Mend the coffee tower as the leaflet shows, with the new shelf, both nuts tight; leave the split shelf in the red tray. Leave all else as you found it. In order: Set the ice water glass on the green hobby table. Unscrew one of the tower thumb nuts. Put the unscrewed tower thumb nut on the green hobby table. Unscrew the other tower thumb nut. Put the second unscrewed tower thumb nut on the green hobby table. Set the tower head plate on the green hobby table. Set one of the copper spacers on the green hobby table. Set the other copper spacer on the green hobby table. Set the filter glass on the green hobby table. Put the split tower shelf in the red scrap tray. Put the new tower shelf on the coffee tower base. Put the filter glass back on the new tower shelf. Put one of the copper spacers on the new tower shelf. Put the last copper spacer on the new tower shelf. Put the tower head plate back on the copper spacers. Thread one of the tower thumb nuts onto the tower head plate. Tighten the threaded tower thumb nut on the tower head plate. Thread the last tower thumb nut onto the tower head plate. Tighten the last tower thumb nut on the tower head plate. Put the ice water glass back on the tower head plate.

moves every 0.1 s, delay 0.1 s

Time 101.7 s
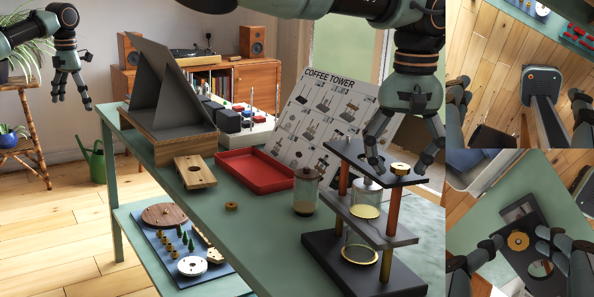C521 R570569416501600500404501527043t500469646i512529647m488529646e497495389 L394584561498600500577502437126t500575645i512426647m488426647e343539502

R498498500499558500500
R499498500499556500500
R499499500500555500500
R498499500500555500500
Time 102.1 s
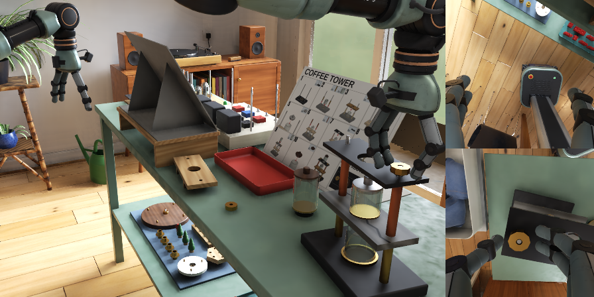C521 R571569416501600499455501589043t500469646i512529647m488529646e497495390 L394584561498600500577501437126t500575645i512426647m488426647e343539502

R498498499500556500500
R498498499500557499500
R498498500500556499500
R498499500500555500500
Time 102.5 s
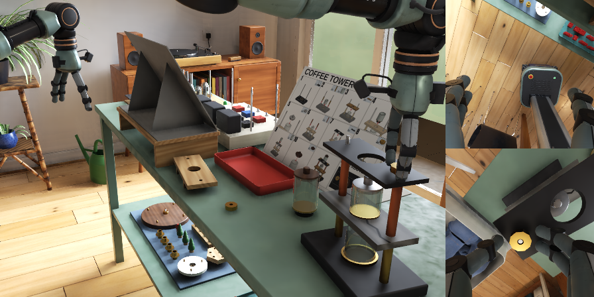C521 R572569415500600498535501594043t500469646i512529647m488529646e497495389 L394584561498600500577502437126t500575645i512426647m488426647e343539502

R499499500500555500500
R498499500500556500500
R498499500500557500500
R498498500500556500500
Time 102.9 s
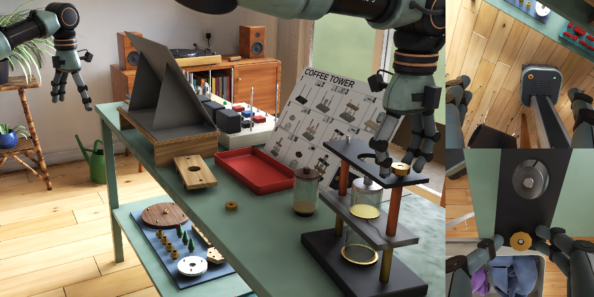C521 R572569415499600499592502540043t500469646i512529647m488529646e497495389 L394584561498600500577501437126t500575645i512426647m488426647e343539502

R499498500500557500500
R499499500500556499500
R498499500500556499500
R498498500500555500500
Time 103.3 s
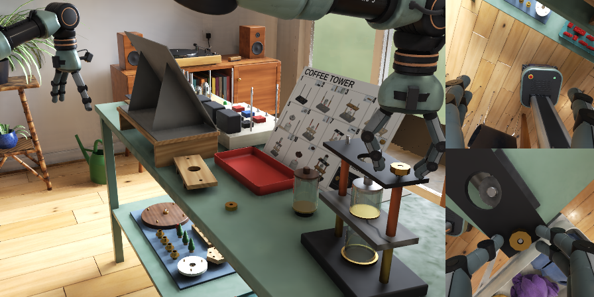C521 R571569414499600500592501460043t500469646i512529647m488529646e497495389 L394584561498600500577501437126t500575645i512426647m488426647e343539502

R498497500500557500500
R498498500500556500500
R498498500500556500500
R499499500500555500500
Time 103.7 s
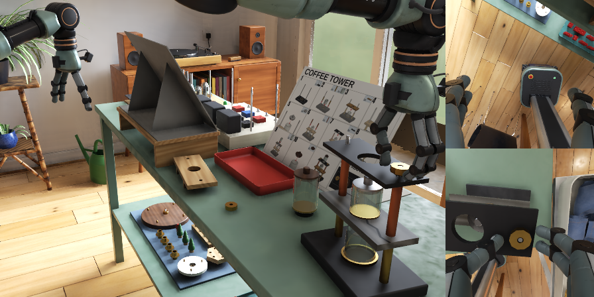C521 R570569414499600501533501406043t500469646i512529647m488529646e497495389 L394584561498600500577501437126t500575645i512426647m488426647e343539502

R499499500500556500500
R498498500500557500500
R497498500500556499500
R498498499500553499500
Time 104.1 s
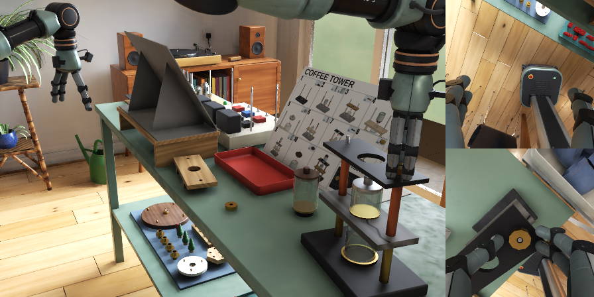C521 R569569415500600502455501411043t500469646i512529647m488529646e497495390 L394584561498600500577502437126t500575645i512426647m488426647e343539502

R498498499500534500500
R498498500500513500500
hold
R498499500500500500500t500504500i500496500m500496500
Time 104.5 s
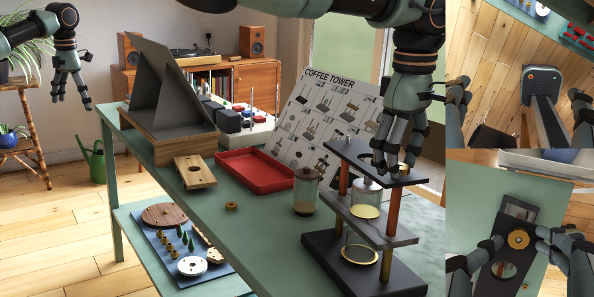C521 R569569415501600501423502436043t500469646i512529647m488529646e497495389 L394584561498600500577501437126t500575645i512426647m488426647e343539502

Rt500505500i500495500m500495500
Rt500505500i500495500
Rt500505500i500495500m500495500
Rt500505500i500495500m500496500
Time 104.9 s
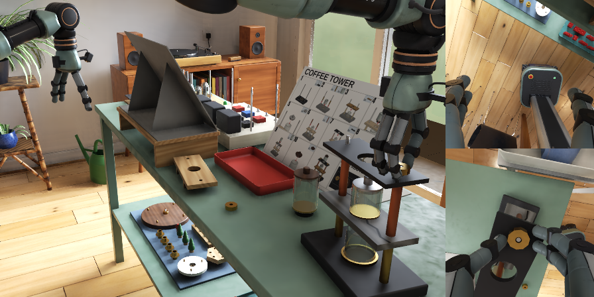C521 R569569415501600501423501436033t500474646i512524647m488525646e496495389 L394584561498600500577501437126t500575645i512426647m488426647e343539502

Rt500505500i500495500m500495500
Rt500501500i500495500m500496500
Rt500499500i500495500m500496500
Ri500495500m500496500
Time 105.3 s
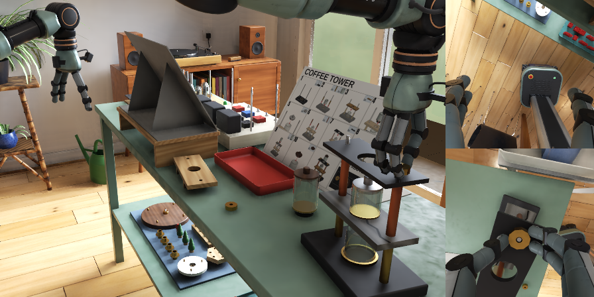C521 R569569415501600501423501436025t500477646i512519647m488519646e497495389 L394584561498600500577501437126t500575645i512426647m488426647e343539502

Ri500500499m500496500
R499498500500496500500m500496500
R499499500500477500500m500495500
R498499500500457500500m500495500
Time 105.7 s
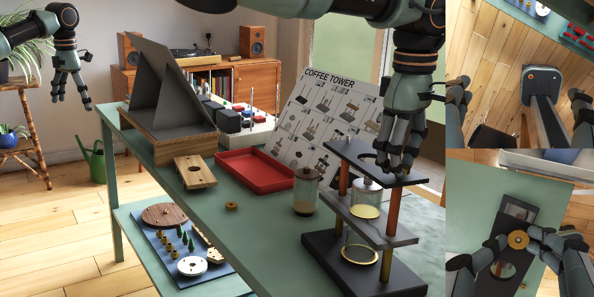C521 R569569415500600501427501432025t500476646i512518646m488516647e497495389 L394584561498600500577502437126t500575645i512426647m488426647e343539502

R498499500500446500500t500508497i500495499m500496498
R499498499500445499500t500516495i500489497m500492496
R500498499500444499500t500522491i500483494m500487493
R500498500500444500500i500483494m500486494
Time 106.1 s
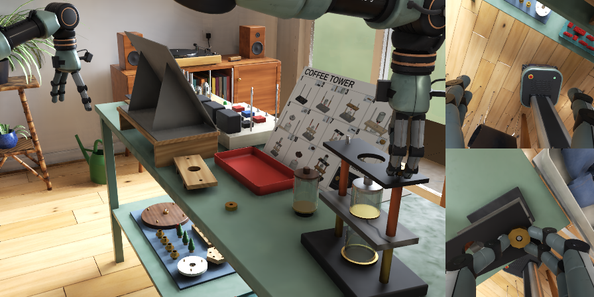C521 R569569414499600501494501400019t500479645i512518646m488512646e496495389 L394584561498600500577501437126t500575645i512426647m488426647e343539502

R500498500500444500500i500482493
R500497501501444500500
R500497501501443500500
R500497502501444500500
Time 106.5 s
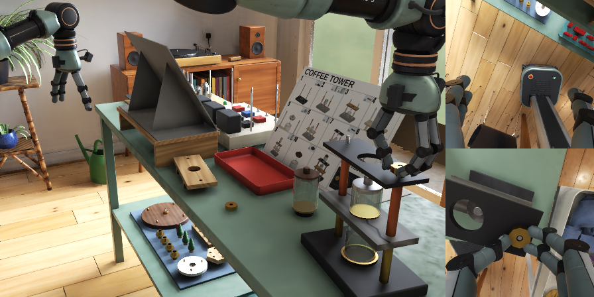C521 R570569413498600500569502428018t500480644i512518646m488512645e496495389 L394584561498600500577502437126t500575645i512426647m488426647e343539502

R499497502501444499500
R498498503501443499500
R498498503500444500500
R497497504500444500500
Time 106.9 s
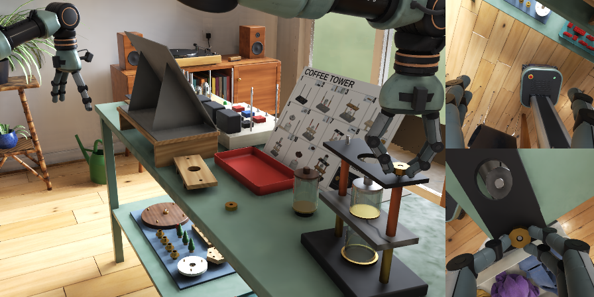C521 R572569413499600499600501500018t500480644i512519646m488512645e496494388 L394584561498600500577502437126t500575645i512426647m488426647e343539502

R497498504500443500500
R496498504500443501500
R495498504500443501500
R494498503501443501500
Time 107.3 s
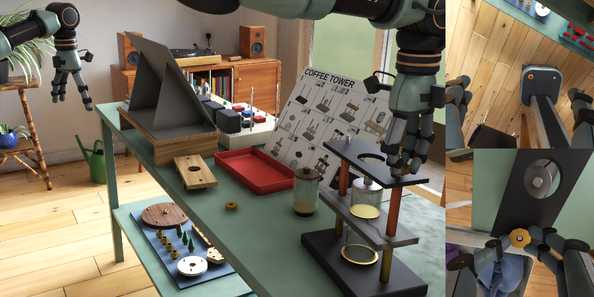C521 R573569414500600498568502573018t500480644i512518646m488512645e497495389 L394584561498600500577502437126t500575645i512426647m488426647e343539502

R494498503501443501500
R493498502500444500500
R493498502500444500500
R493498501500445501500
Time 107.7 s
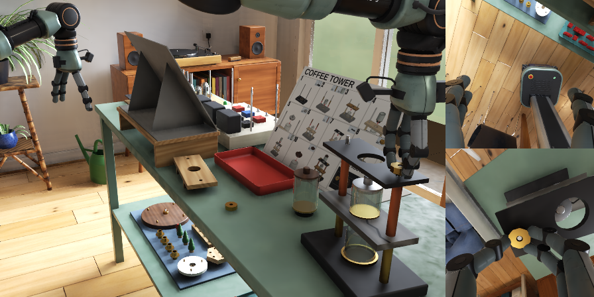C521 R573569416501600499492501600018t500480645i512518646m488512645e497495389 L394584561498600500578502437126t500575645i512426647m488426647e343539502

R494497500499444501500
R494497499499444500500
R494497499500444500500
R494496498500443500500
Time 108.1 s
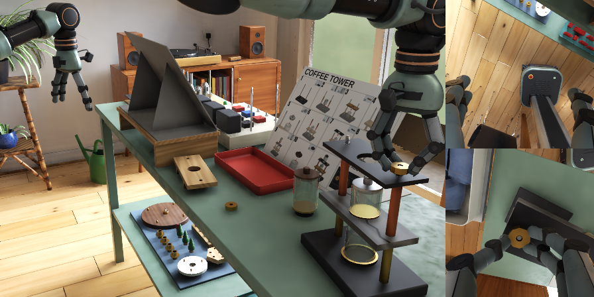C521 R571569417502600500422502563018t500480645i512518646m488511645e497495390 L394584562498600500578502437126t500575645i512426647m488426647e343539502

R495496497500444500500
R496496497499446500500i500482493m500489495
R497495497499467500500
R498496496499488500500
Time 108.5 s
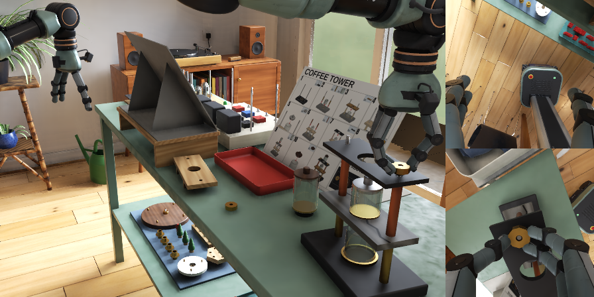C521 R570569417501600501400501491018t500480645i512518646m488511645e497495389 L394584561498600500577502437126t500575645i512426647m488426647e343539502

R498496496
hold
Rt500515495i500486495m500491497
Rt500505499i500495499m500497499
Rt500499500i500501500m500501500
Rt500498500i500502500m500502500
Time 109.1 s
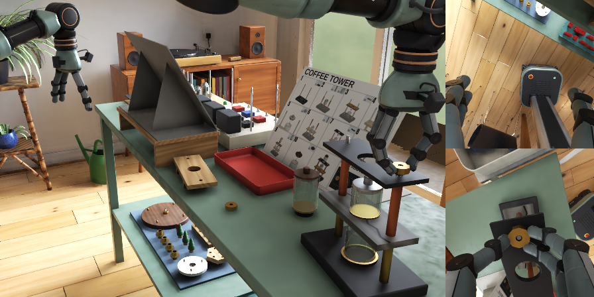C521 R569568417501600501401501486020t500479645i512518646m488512646e497495389 L394584561498600500577502437126t500575645i512426647m488426647e343539502

Rt500498499i500503499m500503499
Rt500497499i500504499m500504499
Rt500491500i500509500m500515500
Rt500490500m500517500
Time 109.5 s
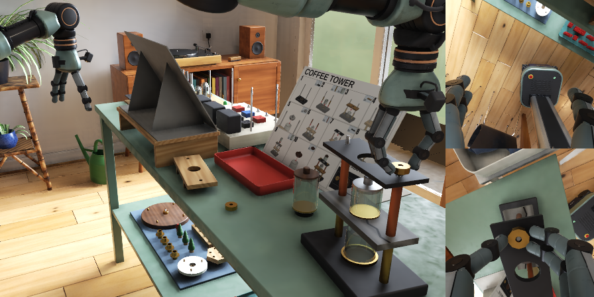C521 R569568416501600500401501486028t500475645i512522646m488517646e497495389 L394584561498600500577501437126t500575645i512426647m488426647e343539502

Rt500495501m500513501
Rt500500501m500504501
R498498501500504500500t500502500
R498498500500523500500t500502500m500498500
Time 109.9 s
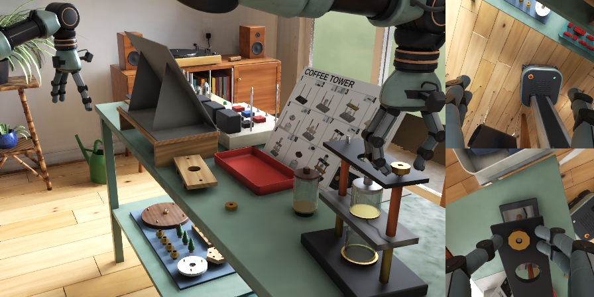C521 R570568416501600500401501487044t500468646i512528646m488531647e497495389 L394584561498600500577501437126t500575645i512426647m488426647e343539502

R498499500500543500500
R498499500500554500500
R498499500500557499500
R499499499500557499500
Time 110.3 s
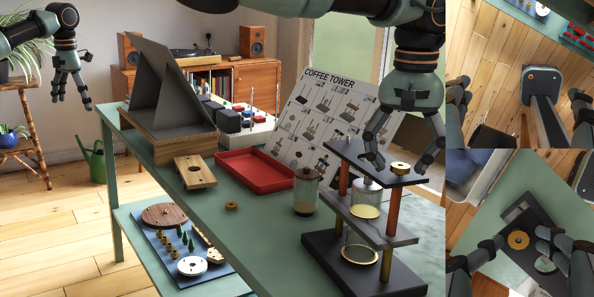C521 R570568416501600500411501546042t500470646i512529646m488529647e497495390 L394584561498600500577502437126t500575645i512426647m488426647e343539502

R498498499500557500500
R498498500500557500500
R498498500500556500500
R498499500500556500500
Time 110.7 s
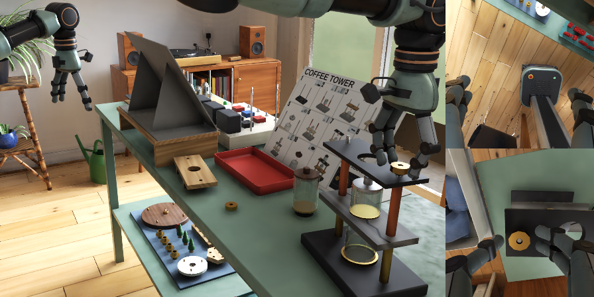C521 R571568416501600498474502597042t500470646i512529646m488529647e497495389 L394584561498600500577501437126t500575645i512426647m488426647e343539502

R498499499500556500500
R498499500500557500500
R498498500500556499500
R498499500500556499500
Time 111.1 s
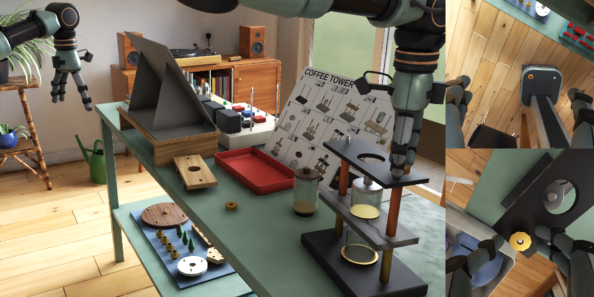C521 R572568416499600498553502585042t500470646i512529646m488529647e497495389 L394584561498600500577502437126t500575645i512426647m488426647e343539502

R498499499500556500500
R498499500500556500500
R499498501500556500500
R498498501500555500500
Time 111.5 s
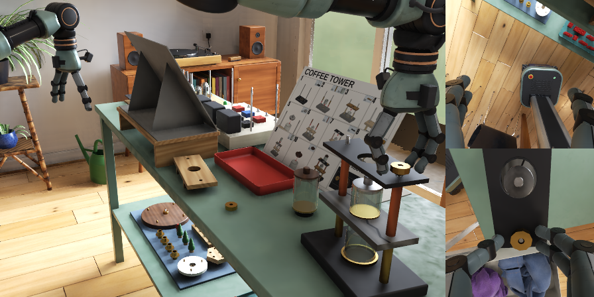C521 R572568414499600499598502519042t500470646i512529646m488529647e497495389 L394584561498600500577501437126t500575645i512426647m488426647e343539502

R498498500500555500500
R498498499500557499500
R498498499500556499500
R498498499500556500500
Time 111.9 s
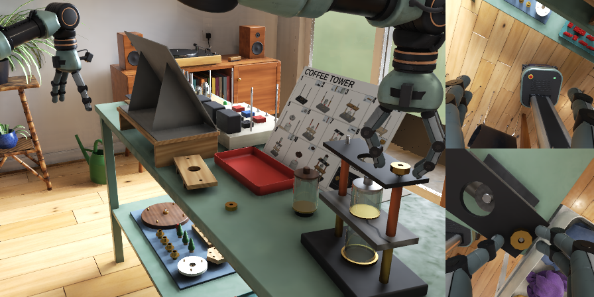C521 R571568414499600500581501441042t500470646i512529646m488529647e497494389 L394584561498600500577501437126t500575645i512426647m488426647e343539502

R498499500500555500500
R499499500500557500500
R499499500500556500500
R499499500500556500500
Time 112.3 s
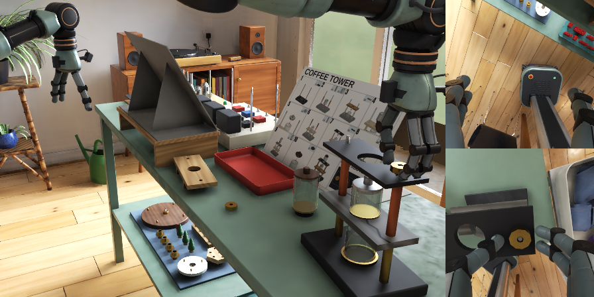C521 R570568414499600501514501401042t500470646i512529646m488529647e497495389 L394584561498600500577501437126t500575645i512426647m488426647e343539502

R498499500500557500500
R498499500500556499500
R499499499500552499500
R499498499500533500500
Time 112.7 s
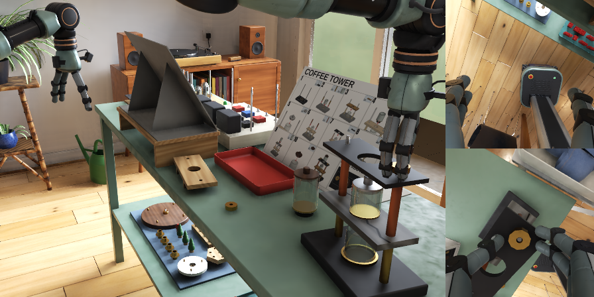C521 R569569415501600501437502422042t500470646i512529646m488529647e497495389 L394584561498600500577501437126t500575645i512426647m488426647e343539502

R498498500
R498499501500502500500
R498499500t500504500i500497501m500496500
Rt500505500i500496501m500495500
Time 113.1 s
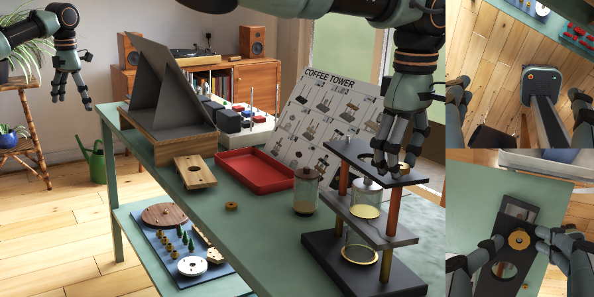C521 R569569415501600501423501436042t500470646i512529646m488529647e497495389 L394584561498600500577502437126t500575645i512426647m488426647e343539502

Rt500505500i500496500m500495500
Rt500505500i500495500m500495500
Rt500505500i500494500m500495500
Rt500505500m500495500
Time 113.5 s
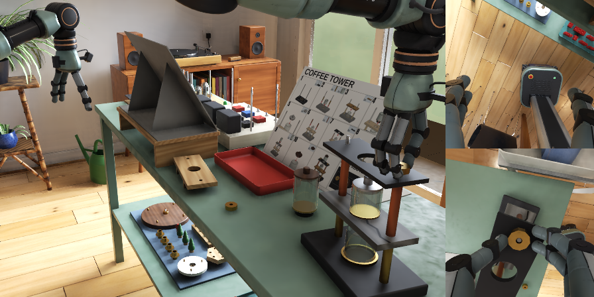C521 R569569415501600501423501436031t500476646i512524647m488523646e497495389 L394584561498600500577501437126t500575645i512426647m488426647e343539502

Rt500499500i500495500m500495500
Rt500499500i500494500m500495500
Ri500494500m500495500
Ri500499500m500495500
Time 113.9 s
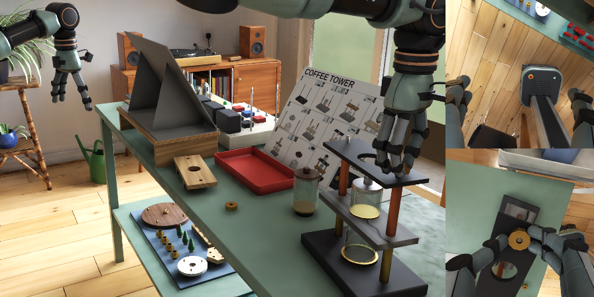C521 R569569415501600501423501436025t500476646i512518647m488518647e497495389 L394584561498600500577501437126t500575645i512426647m488426647e343539502

R499498500500496500500t500505498i500497498m500498499
R499498501500477500500t500514495i500491496m500493497
R499499501500457500500t500521492i500485494m500487494
R498498500500446499500t500515495i500487496m500490496
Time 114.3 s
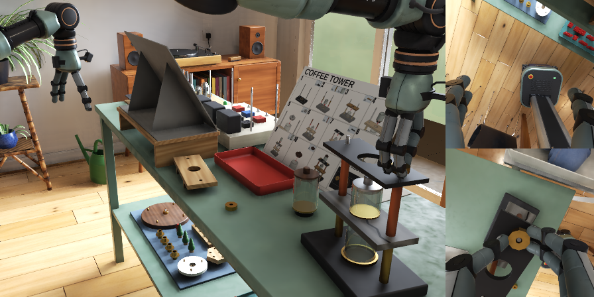C521 R569569415500600501439501421022t500478645i512517647m488516646e497495390 L394584561498600500577502437126t500575645i512426647m488426647e343539502

R498498499500444499500i500486495m500490496
R498498499500444500500t500515495i500485495m500489496
R498498500500444500500t500516494
R498498500500443500500t500518493i500483494m500487495
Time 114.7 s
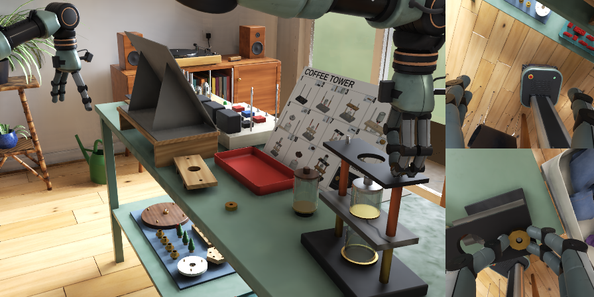C521 R570569414499600501514501401021t500479645i512517647m488515646e497495389 L394584561498600500577501437126t500575645i512426647m488426647e343539502

R498498501500443500500
R498498501500444500500t500520492i500481493m500485494
R498498501500443500500
R498498501500443500500
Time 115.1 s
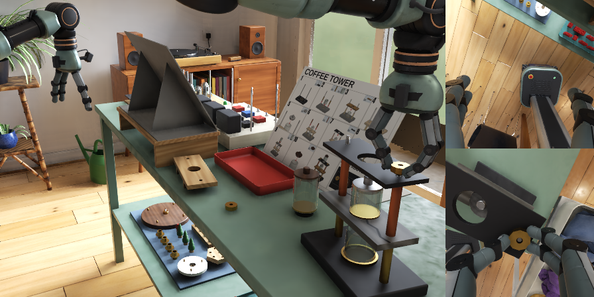C521 R571569414499600500582501443020t500479645i512517647m488516646e497495389 L394584561498600500577502437126t500575645i512426647m488426647e343539502

R498498500500443500500t500519492
R497498500500443501500
R496498500500443501500
R496498501500443500500
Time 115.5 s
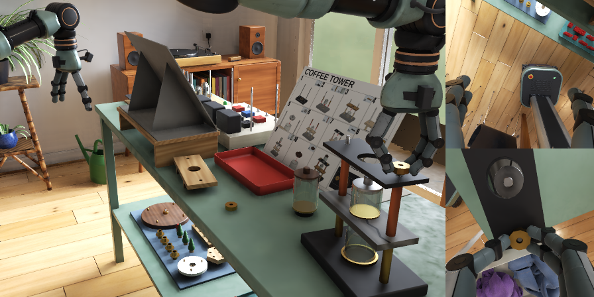C521 R572569414499600499598501522020t500479645i512517647m488516646e497495389 L394584561498600500577502437126t500575645i512426647m488426647e343539502

R496497500500444500500
R495497500500443500500
R495498500500443501500
R496498500500443500500
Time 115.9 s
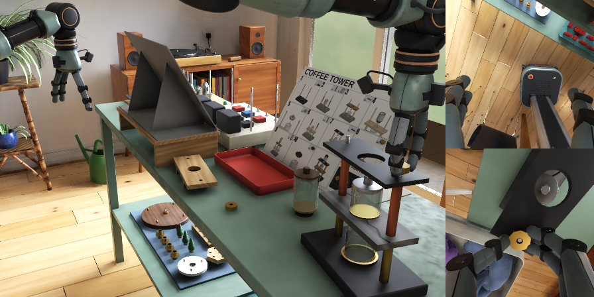C521 R572568415500600499551501586020t500479645i512517647m488516646e497494389 L394584561498600500577502437126t500575645i512426647m488426647e343539502

R497498500500444500500
R496498500500444500500
R496498500499444500500
R497498499499443500500
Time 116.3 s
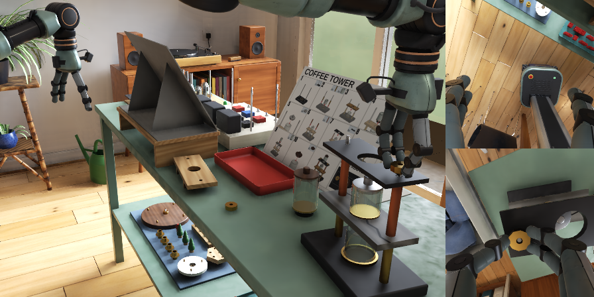C521 R571568416501600499473501596020t500479645i512516647m488515646e497494389 L394584561498600500577502437126t500575645i512426647m488426647e343539502

R497497499500443500500
R497497499500444500500
R497497499500443500500
R497497500500444500500
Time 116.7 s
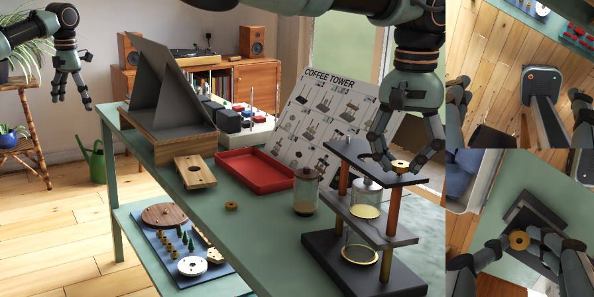C521 R570568416502600500411501545020t500479645i512516647m488515646e497494389 L394584561498600500577502437126t500575645i512426647m488426647e343539502

R497498500500448500500
R497498499499467500500
R497498499499488500500
hold
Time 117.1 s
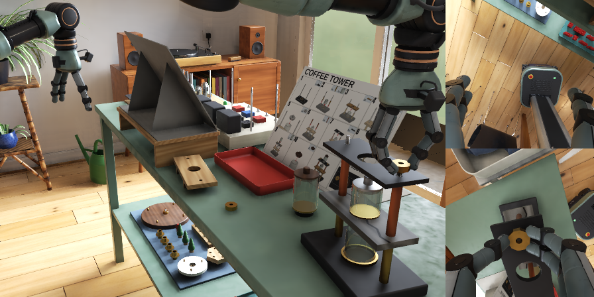C521 R569568416501600500401501487020t500479645i512516647m488515646e497494389 L394584561498600500577502437126t500575645i512426647m488426647e343539502

hold
R497496500
R497494500
R498492500
R498490500
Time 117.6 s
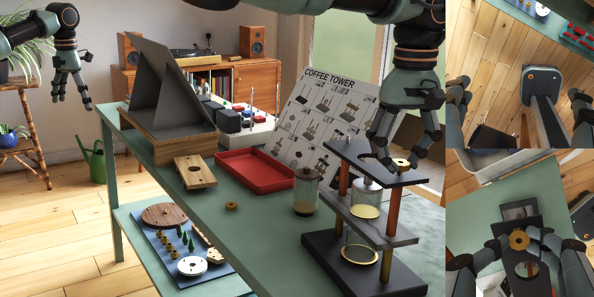C521 R569567416501600500401501486020t500479645i512516647m488515646e497494388 L394584561498600500577502437126t500575645i512426647m488426647e343539502

R497488502
R495488506
R491490516501499500500
R486491526
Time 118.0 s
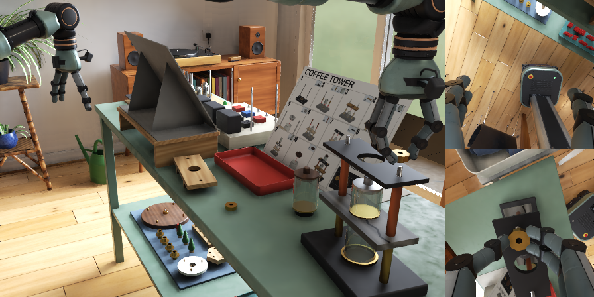C521 R569563417501600500401501487020t500479645i512516647m488515646e497491387 L394584561498600500577501437126t500575645i512426647m488426647e343539502

R481494534500498500500
R478498538500498500500
R475500539500497500500
R473500538500497500500
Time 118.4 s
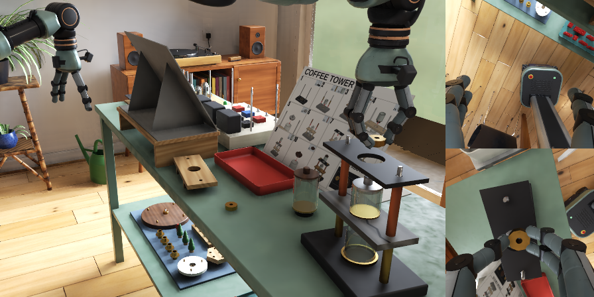C521 R562562430501600501401501484020t500479645i512516647m488515646e496494387 L394584561498600500577502437126t500575645i512426647m488426647e343539502

R470502533500498500500
R466504531501498500500
R466504527
R466505526500498500500
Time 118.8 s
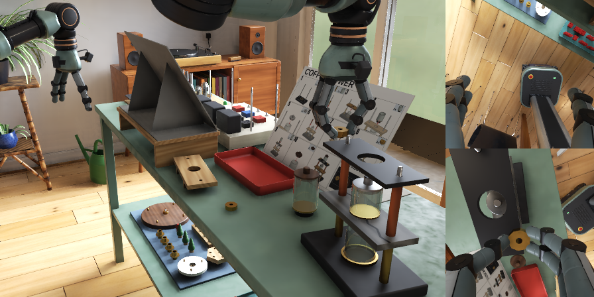C521 R550563444501600501402502481020t500479645i512516647m488515646e493500389 L394584561498600500577502437126t500575645i512426647m488426647e343539502

R467510523500498500500
R469517520500498501500
R471526518500498501500
R474531516500498500500
